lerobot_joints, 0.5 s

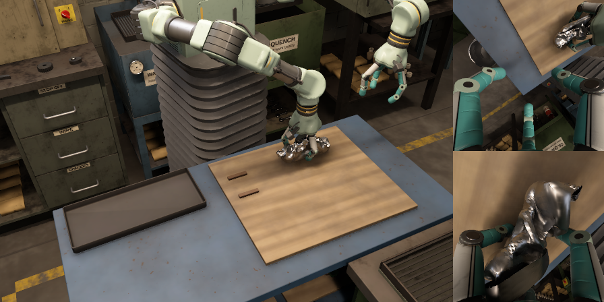R joints 103 -3 -129 85 -88 62 71, 483 42 26, 0 0 -100, -98 19 0, 47, tips 0 -34 145, 26 15 144, -26 15 144. L joints 102 48 -100 85 -100 100 -96, 537 269 181, -5 -25 -97, -18 -95 26, 84, tips 0 50 147, 43 -25 147, -43 -25 147. Torso joints 378. Camera 1253 -711 921, -65 40 -64, 55 83 -4
{"right_j1.pos": 102.5, "right_j2.pos": -2.8, "right_j3.pos": -128.7, "right_j4.pos": 85.4, "right_j5.pos": -87.9, "right_j6.pos": 62.3, "right_j7.pos": 71.4, "right_grip.pos": 33, "right_thumb_x.pos": 0.0, "right_thumb_y.pos": -34.5, "right_thumb_z.pos": 144.8, "right_index_x.pos": 26.3, "right_index_y.pos": 15.0, "right_index_z.pos": 143.9, "right_middle_x.pos": -26.1, "right_middle_y.pos": 15.0, "right_middle_z.pos": 143.6, "left_j1.pos": 101.7, "left_j2.pos": 48.0, "left_j3.pos": -99.9, "left_j4.pos": 85.3, "left_j5.pos": -99.5, "left_j6.pos": 99.9, "left_j7.pos": -96.1, "left_grip.pos": 59, "left_thumb_x.pos": 0.0, "left_thumb_y.pos": 50.0, "left_thumb_z.pos": 146.6, "left_index_x.pos": 43.0, "left_index_y.pos": -24.8, "left_index_z.pos": 146.7, "left_middle_x.pos": -43.3, "left_middle_y.pos": -24.7, "left_middle_z.pos": 147.1, "t1.pos": 378.5}

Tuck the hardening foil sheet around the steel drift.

{"right_j1.pos": 102.5, "right_j2.pos": -2.7, "right_j3.pos": -128.8, "right_j4.pos": 85.3, "right_j5.pos": -87.9, "right_j6.pos": 62.3, "right_j7.pos": 71.3, "right_grip.pos": 52, "right_thumb_x.pos": 0.0, "right_thumb_y.pos": -43.9, "right_thumb_z.pos": 146.8, "right_index_x.pos": 40.4, "right_index_y.pos": 22.8, "right_index_z.pos": 146.7, "right_middle_x.pos": -39.9, "right_middle_y.pos": 22.6, "right_middle_z.pos": 146.6, "left_j1.pos": 101.7, "left_j2.pos": 48.0, "left_j3.pos": -99.9, "left_j4.pos": 85.3, "left_j5.pos": -99.5, "left_j6.pos": 100.0, "left_j7.pos": -96.1, "left_grip.pos": 59, "left_thumb_x.pos": 0.0, "left_thumb_y.pos": 50.3, "left_thumb_z.pos": 146.6, "left_index_x.pos": 42.9, "left_index_y.pos": -25.3, "left_index_z.pos": 146.7, "left_middle_x.pos": -43.7, "left_middle_y.pos": -24.8, "left_middle_z.pos": 147.1, "t1.pos": 378.5}
